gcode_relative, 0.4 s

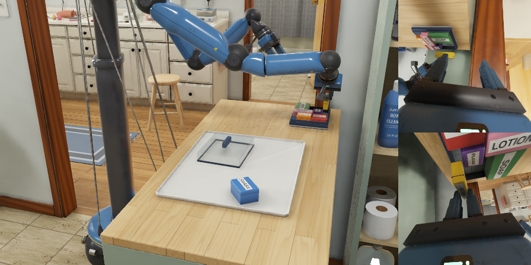R 736 -248 97, 26 61 -75, -92 39 0, 16. L 606 -39 187, 51 -39 -77, 60 80 0, 70. Base. Camera 153 -1770 611, 5 92 -39, 100 -6 -2

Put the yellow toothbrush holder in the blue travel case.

T1 G91 G1 X1.6 Y-0.2 Z-3.3 A0.0 B0.0 C0.0 S0.0
